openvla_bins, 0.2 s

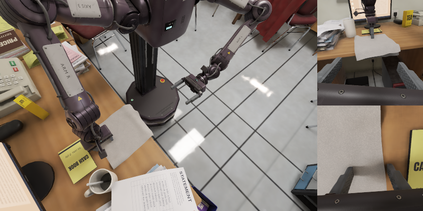R -254 177 683, -5 46 88, -77 55 -33, 66. L 109 -56 747, -82 55 -16, -55 -66 52, 110. Camera 712, 6 -48 -88

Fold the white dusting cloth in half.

129 128 128 128 129 128 147 128 128 128 128 128 128 255
